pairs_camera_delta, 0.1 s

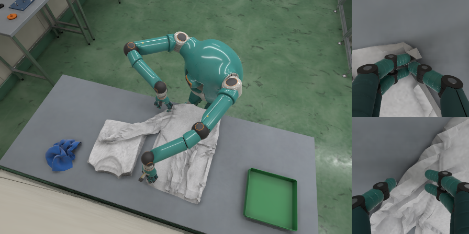R -82 -59 1350, 3 48 88, 97 21 -15, 43, tips 0 -30 146, 12 30 147, -12 30 147. L -155 361 1164, -7 65 76, -83 -46 32, 0, tips 0 5 143, 12 -8 145, -12 -8 145. Base. Camera 1218, 1 -47 -88

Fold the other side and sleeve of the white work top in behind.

R: position x=+4 y=+8 z=+18 rotation rx=-0.2 ry=+0.0 rz=+0.1 grip=+1 thumb thumb_x=+0 thumb_y=+0 thumb_z=+0 index index_x=+0 index_y=+0 index_z=+0 middle middle_x=+0 middle_y=+0 middle_z=+0 | L: position x=+0 y=+0 z=+0 thumb thumb_x=+0 thumb_y=-8 thumb_z=-3 index index_x=+0 index_y=+9 index_z=-4 middle middle_x=+0 middle_y=+7 middle_z=-4 | base forward=+0 left=+0 turn_left=+0.0
